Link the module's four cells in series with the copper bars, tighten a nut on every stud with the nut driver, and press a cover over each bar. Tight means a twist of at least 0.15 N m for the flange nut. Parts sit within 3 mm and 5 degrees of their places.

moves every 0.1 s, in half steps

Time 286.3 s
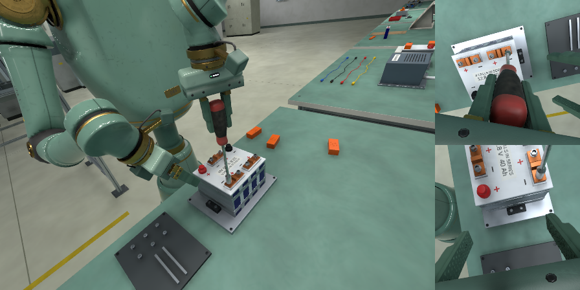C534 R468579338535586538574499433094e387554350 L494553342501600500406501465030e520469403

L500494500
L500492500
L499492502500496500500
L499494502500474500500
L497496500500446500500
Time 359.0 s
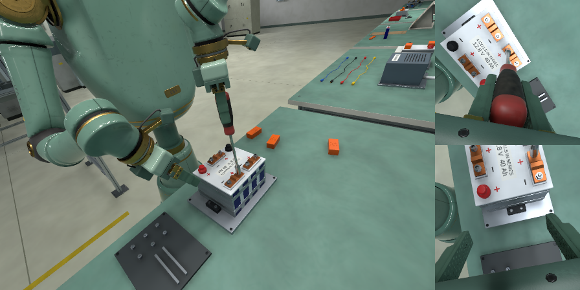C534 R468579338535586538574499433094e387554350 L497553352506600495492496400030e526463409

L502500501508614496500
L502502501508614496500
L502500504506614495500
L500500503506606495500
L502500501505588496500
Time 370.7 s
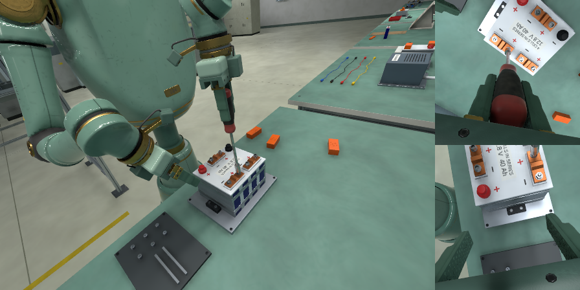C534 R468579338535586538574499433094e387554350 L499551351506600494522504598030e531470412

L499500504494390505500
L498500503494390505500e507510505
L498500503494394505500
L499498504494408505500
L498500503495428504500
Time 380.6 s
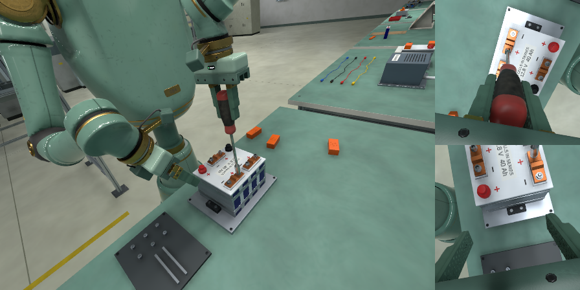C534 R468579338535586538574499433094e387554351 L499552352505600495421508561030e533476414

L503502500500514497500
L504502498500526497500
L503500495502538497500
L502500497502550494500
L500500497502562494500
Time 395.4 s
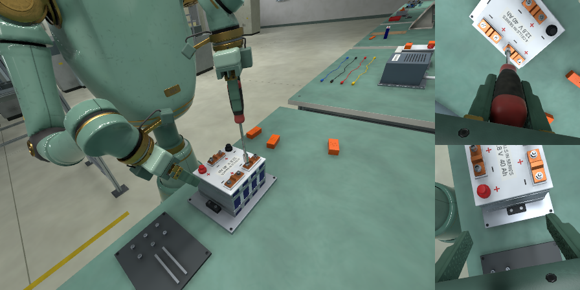C534 R468579338535586538574499433094e387554351 L505550360506600493510506599030e538470420

L502504504495416507500e505512506
Re500500500 L503502502497436505500
L499500502499464502500
L498496499500486500500
hold
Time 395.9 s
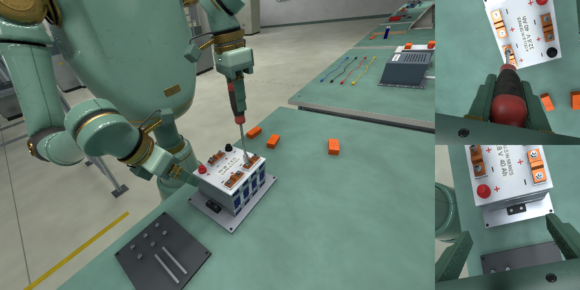C534 R468579338535586538574499433094e387554351 L506551360506600494471507595030e538471421

hold
hold
L500500500
hold
L499502502
L500502500
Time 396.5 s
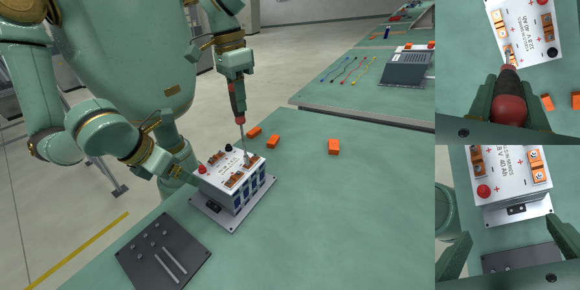C534 R468579338535586538574499433094e387554351 L506551360506600494471507595030e538471421

L500502500
L501502498
L501502498
L501502498
L502502501498510499500
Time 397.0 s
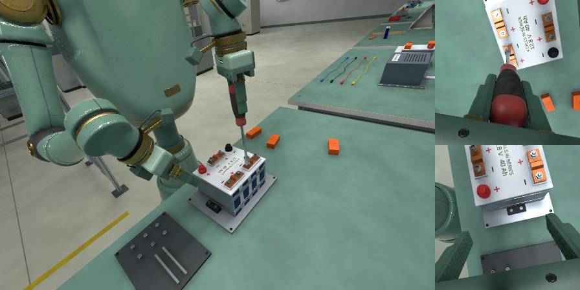C534 R468579338535586538574499433094e387554351 L506552359506600494472507596030e538472420

L503502500498520499500
L501500498500532497500
L502500494502544497500
L501500498501554496500
L501500498501564496500
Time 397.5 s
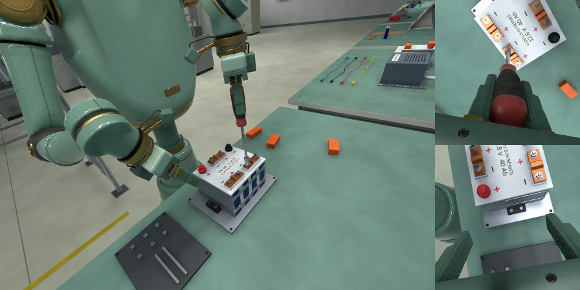C534 R468579338535586538574499433094e387554351 L506552359505600494509505599030e538471420

L500500497502582494500
L498502499503598492500
L496502499503606492500
L495500497506610492500
L494502498506610492500
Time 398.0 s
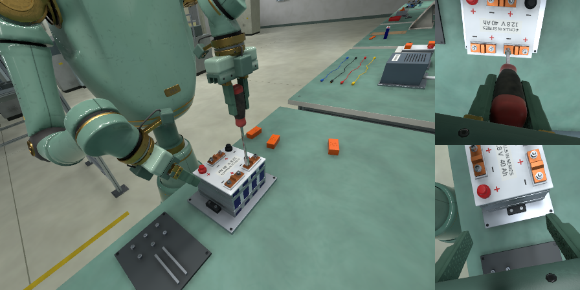C534 R468579338535586538574499433094e387554351 L505552359505600495584499554030e536467418

L497502500505608493500
L496500502505610493500
L496502502505610493500
L496502502505608493500
L500500500506608495500
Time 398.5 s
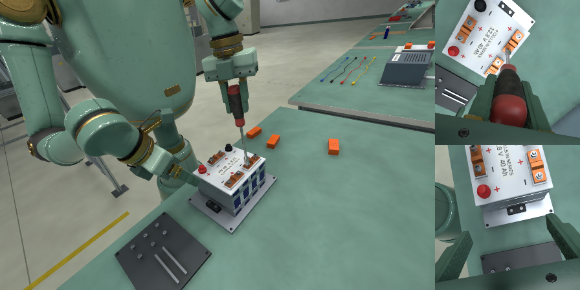C534 R468579338535586538574499433094e387554351 L504552359505600494592493460030e534464417

L500500500506608495500
L499500502506610495500
L498500503505610493500
L499502504505610493500
L498502503506610492500
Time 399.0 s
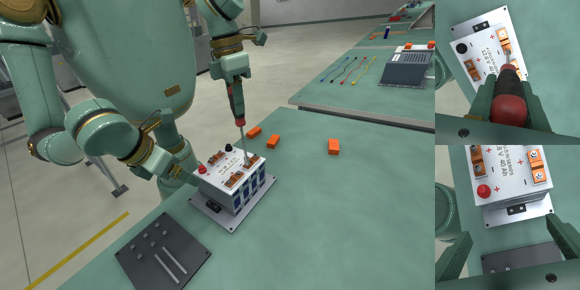C534 R468579338535586538574499433094e387554351 L504553360505600495517494402030e533461417

L498500503506610492500
L502500504505608493500
L503500502506608495500
L504500501506610495500
L500502500506606492500
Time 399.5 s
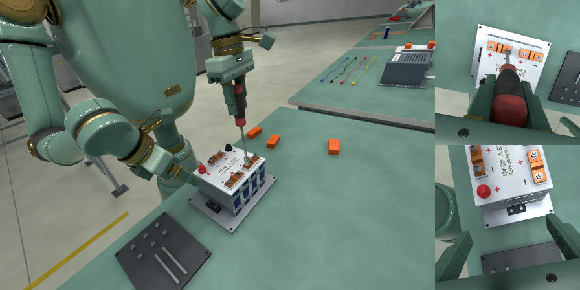C534 R468579338535586538574499433094e387554351 L505553361505600495427500431030e532459417

L500500500505592493500
L500500500503572495500
L502500501501540498500
L500500503498516499500
hold
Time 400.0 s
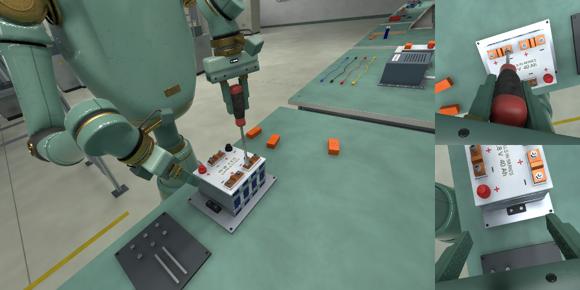C534 R468579338535586538574499433094e387554351 L505553361506600494405504469030e532458417

L501500498500500500500
hold
hold
L498496499500492500500
L499492502497486500500
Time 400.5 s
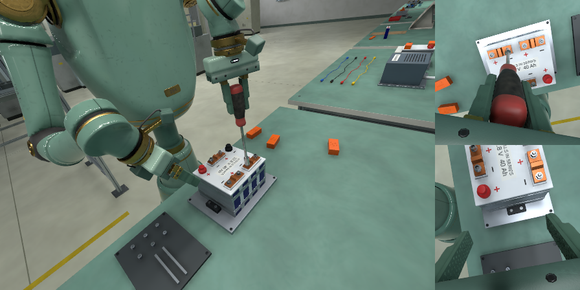C534 R468579338535586538574499433094e387554351 L505552361506600495406504465030e531459416

L499490502497488500500
L497490500498490499500
L498494499499472502500
L498496499498448503500
L496498499495420504500
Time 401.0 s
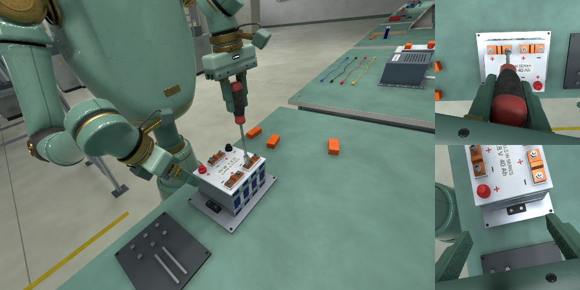C534 R468579338535586538574499433094e387554351 L505551361506600495421502439030e532458417

L497500500494400505500
L496500502493392507500
L497498500493390507500
L498498499493392507500
L501498496494390508500
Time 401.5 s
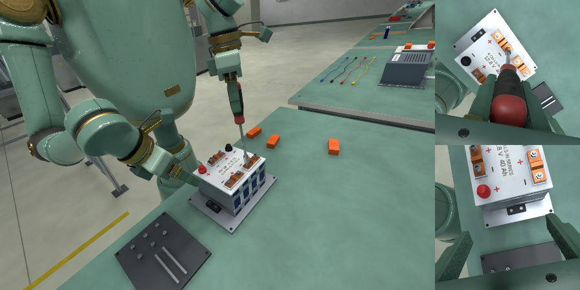C534 R468579338535586538574499433094e387554351 L504551360505600494506494400030e533460417

L502498497494390508500
L498498496494390505500
L498498499494392505500
L498498499494392505500
L504500501493390507500
